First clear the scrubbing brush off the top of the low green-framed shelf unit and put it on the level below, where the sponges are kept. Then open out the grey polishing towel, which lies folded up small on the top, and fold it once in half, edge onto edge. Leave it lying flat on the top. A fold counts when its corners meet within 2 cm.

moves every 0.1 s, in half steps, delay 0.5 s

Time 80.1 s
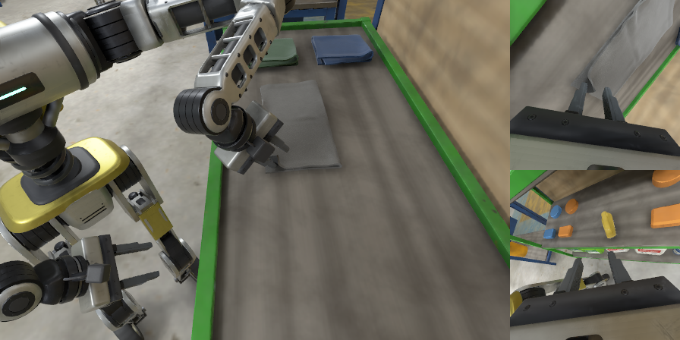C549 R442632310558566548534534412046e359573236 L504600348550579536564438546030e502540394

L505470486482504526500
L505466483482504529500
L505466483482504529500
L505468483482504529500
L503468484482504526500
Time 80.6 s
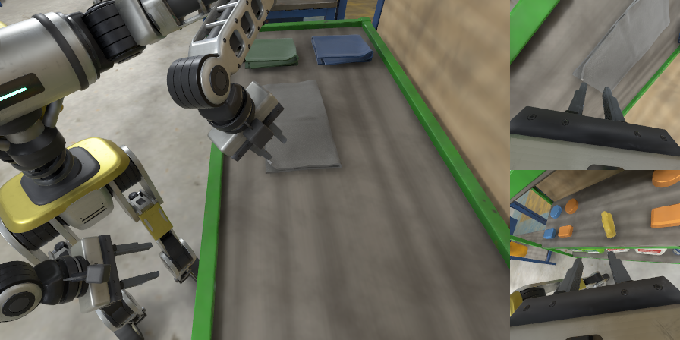C549 R441632310558566548534534412046e359574236 L503591345543585530570447549030e499531396

L502468486483504525500
L502470486484502524500
L502476489488502519500
L502484491491502513500
L501492496
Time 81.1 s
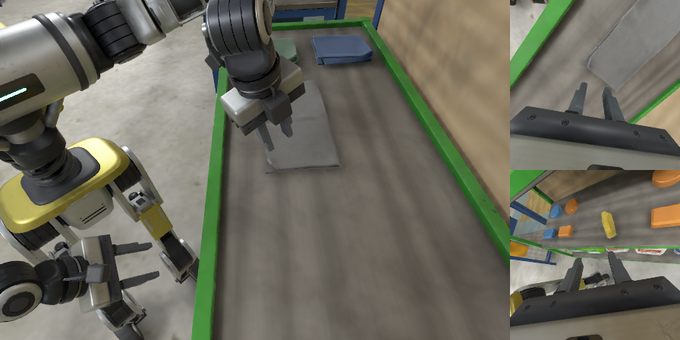C549 R442632310558566548534534412046e359574236 L504583341520597514582476552030e498532405

L500498500499500501500
hold
hold
L508520515500498500530
L514540532500494500500
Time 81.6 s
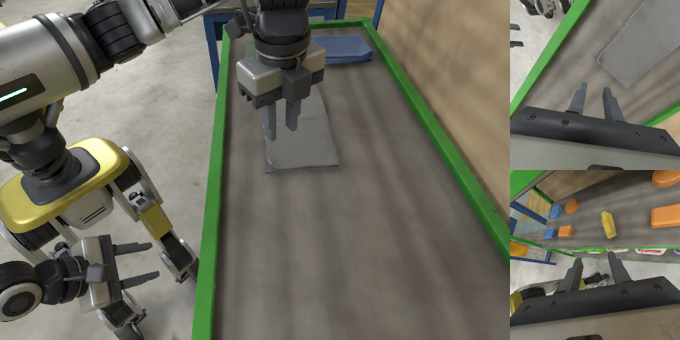C549 R442632310558566548534534412046e359574236 L504576337501600501586499552030e498534408

L520560547501492501500
L523568555500490500500
L524574560500490500500e485536556
L524572557500490500500
L518562543500492500500
L510552528
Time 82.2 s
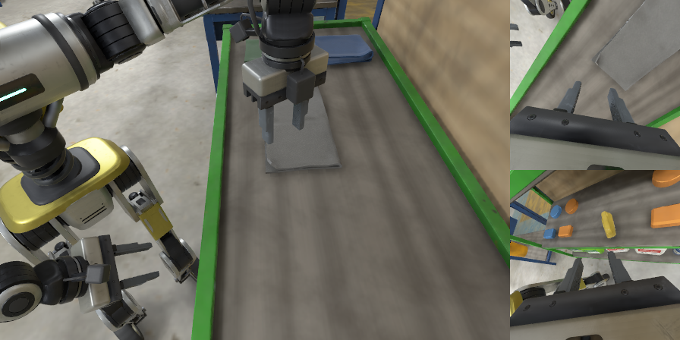C549 R441632310558566548534534412046e359574236 L506580340500600500585500553060e497536411

L503542511
L497536500
L491524495
L485510489
L482502487500498500500
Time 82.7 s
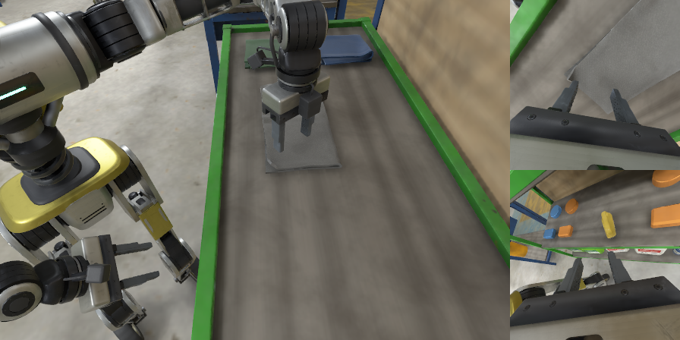C549 R442632310558566548534534412046e359573236 L512598354499600500580500561060e494546424

L484500485
L485502487
L487502488
L490504491
L493504493
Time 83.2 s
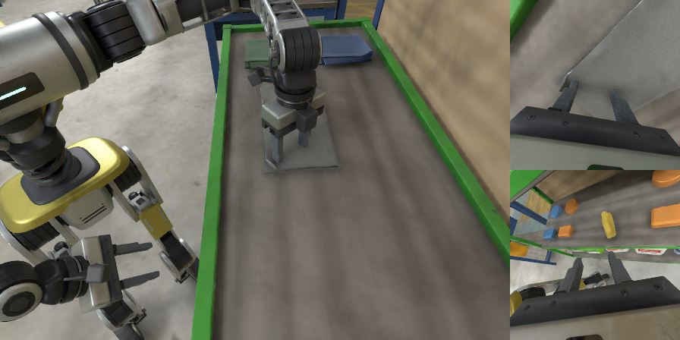C549 R442632310558566548534534412046e359573236 L510606355500600500579500561060e494548425

L496504499
L497500500
L500482500
L500460497500502500500
L501446487500504500500
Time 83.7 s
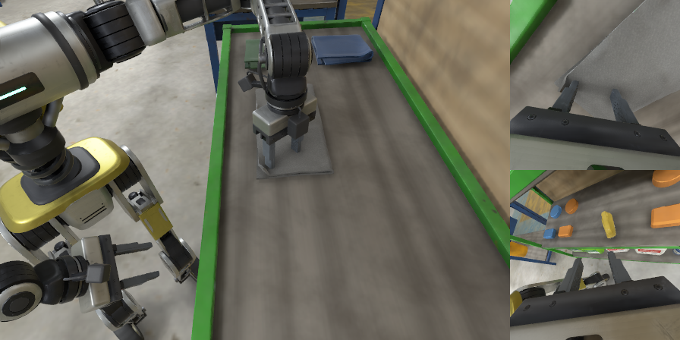C549 R441632310558566548534534412046e359573236 L507606352500600500579500561060e495547423

L500440476500508500500e506470478
L502430462500512500500
L503420452500516500500
L503418449500518500500
L503424452500518500500
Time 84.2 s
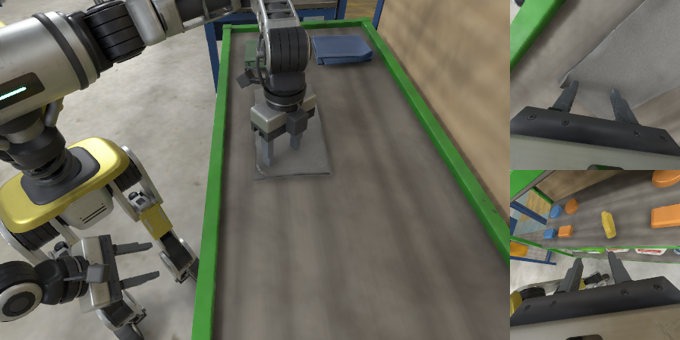C549 R442632310558566548534534412046e359573236 L506602351500600500579500561060e495547422

L502438462500514500500
L501456472500510500500
L501478487
L501494496
hold
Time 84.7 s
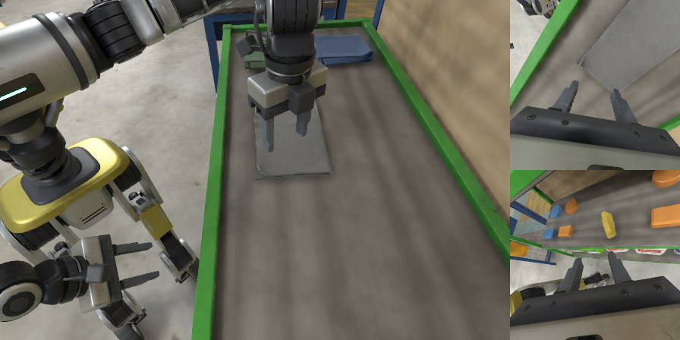C549 R442632310558566548534534412046e359574236 L507583341500600500586500551060e497537412

L500500500
L499504501500500500460
L492520509500496500460
L484538515500490500460
L477556522500486500480
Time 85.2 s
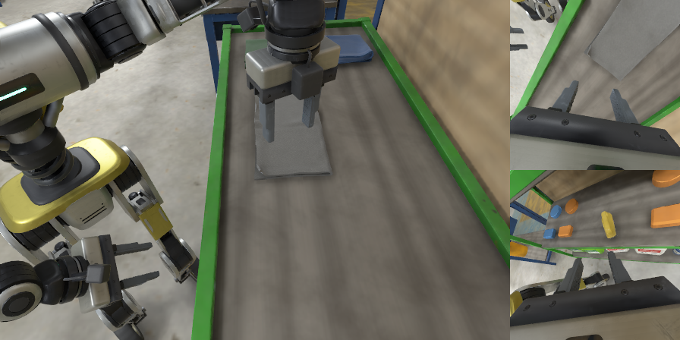C549 R442632310558566548534534412046e359574236 L507573335499600500590500544060e498532405

L472568528500484500500e496522534
L469572529500484500500
L472566526499484499500
L477556520500486500500
L484544512500490500500
L490536505
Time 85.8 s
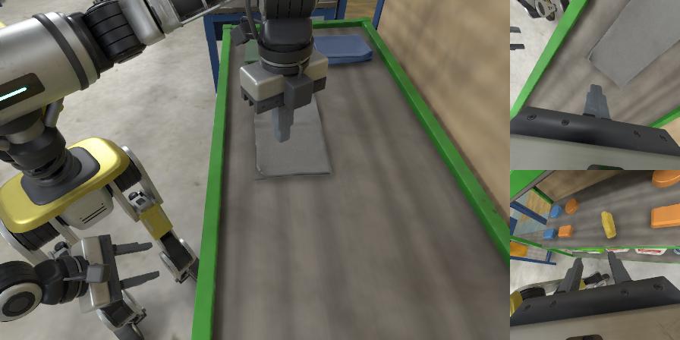C549 R441632310558566548534534412046e359574236 L504580338500600500587500550000e498536409

L494530500
L494524497
L491518495
L491514492
L491514492
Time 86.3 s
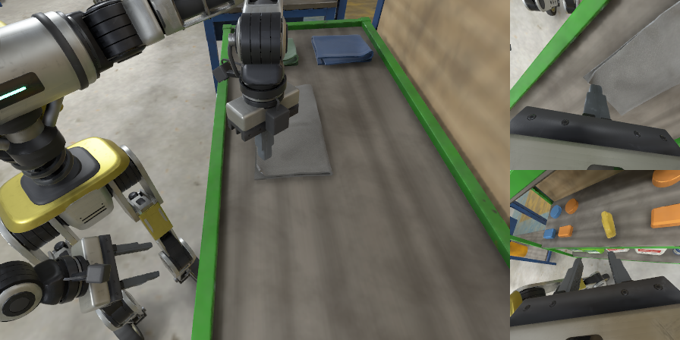C549 R442632310558566548534534412046e359573236 L497596344500600500579500561000e497542416

L493514493
L494514495
L496514496
L497512500
L500508500
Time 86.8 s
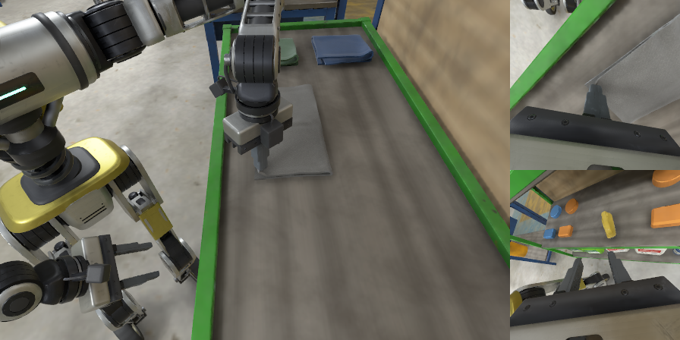C549 R441632310558566548534534412046e359573236 L495603343500600500579500561000e498543415

L500506500
hold
L500502500
hold
hold
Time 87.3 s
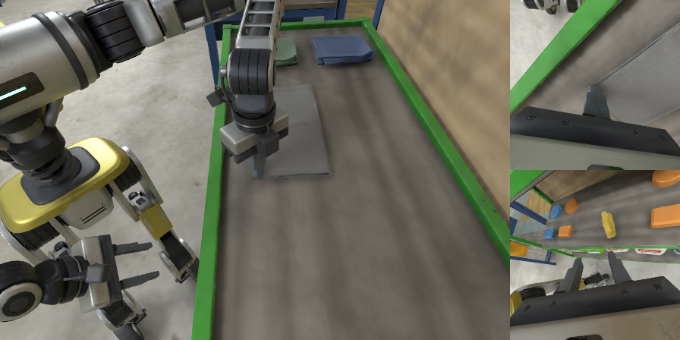C549 R442632310558566548534534412046e359573236 L494606342500600500579500561000e498544413

hold
L500482500
L500462500
L500452500e495478503
L500456500e496482502
L500474500e499492499
Le500498500
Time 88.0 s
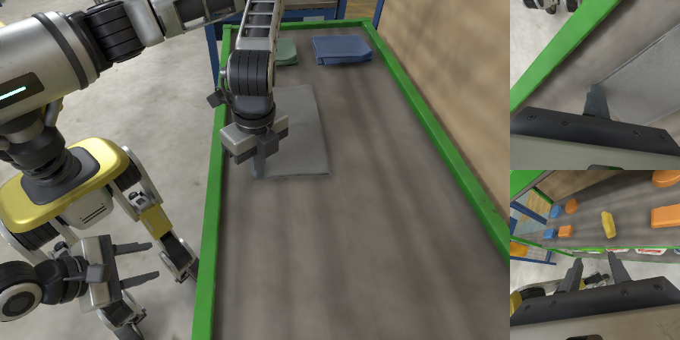C549 R441632310558566548534534412046e359573236 L494606342500600500579500561000e498544413

L500500500
hold
L501496499500500500540
L500478492503502503540
L499454483507506504540
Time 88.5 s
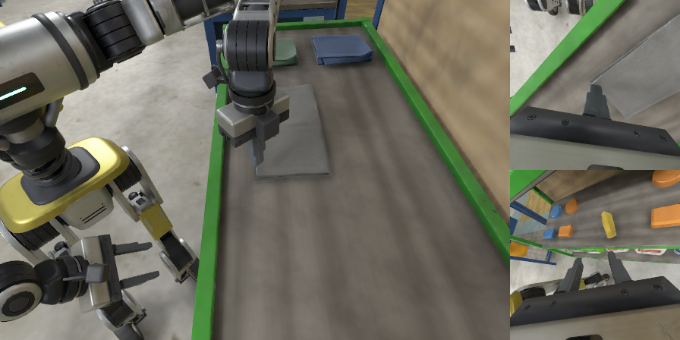C549 R442632310558566548534534412046e359573236 L494597342500600500579500561000e498541414

L500430473510508507540
L500416467512508508534
L500414467513510509500
L500418470512510508500e494454441
L500434476510508507500
L499452483507504504500
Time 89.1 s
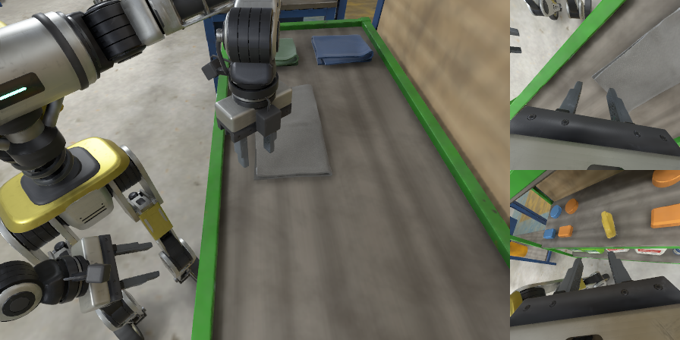C549 R442632310558566548534534412046e359573236 L494590339498600503581499559060e498538411

L501476490503502503500
hold
L500500500
hold
hold
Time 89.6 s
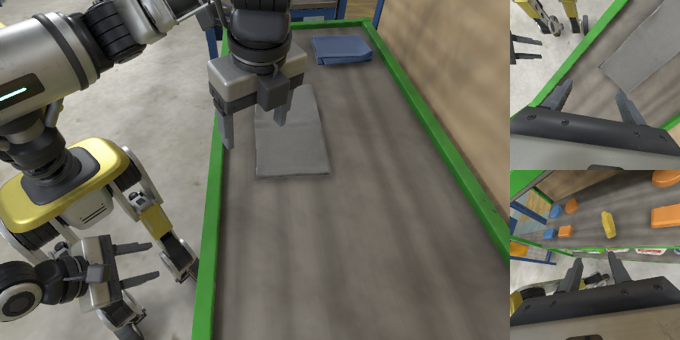C549 R441632310558566548534534412046e360574236 L494570332492599514585500552080e498527396

hold
hold
hold
hold
hold
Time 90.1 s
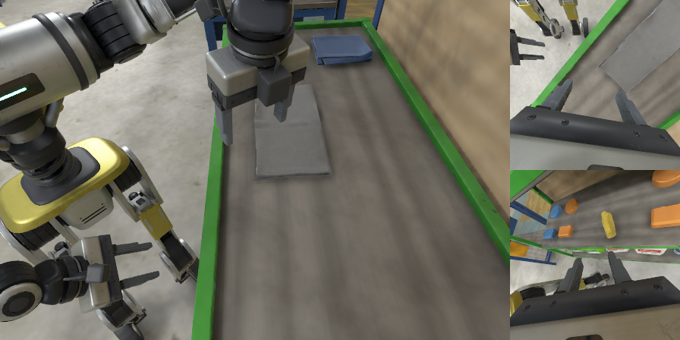C549 R441632310558566548534534412046e359574236 L494568331491598515586500552080e497526394

hold
hold
hold
hold
hold
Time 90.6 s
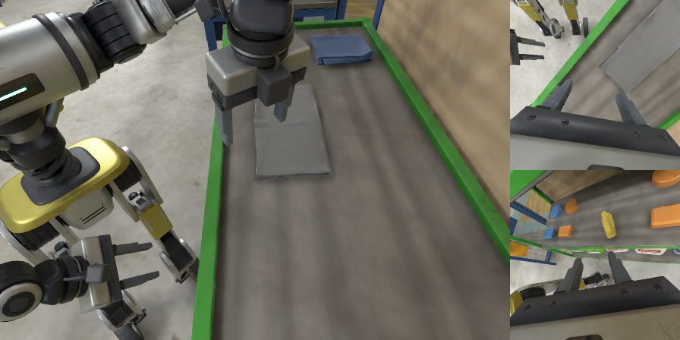C549 R442632310558566548534534412046e359574236 L494568331491599515585500552080e497526394

done
